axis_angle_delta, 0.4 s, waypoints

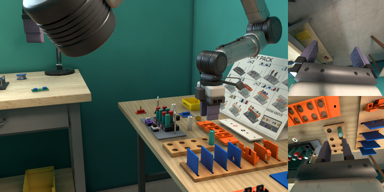R 62 -118 118, 0 0 -100, -51 86 0, 33. L 442 193 394, 0 0 -100, 0 100 0, 94. Base. Camera 56 836 439, 22 -94 -26, -97 -23 -1

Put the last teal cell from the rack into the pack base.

right position: -1.2 1.3 -2.3; rotation: 0.95 -0.27 -0.16 0.4
left position: 0.0 0.0 0.0
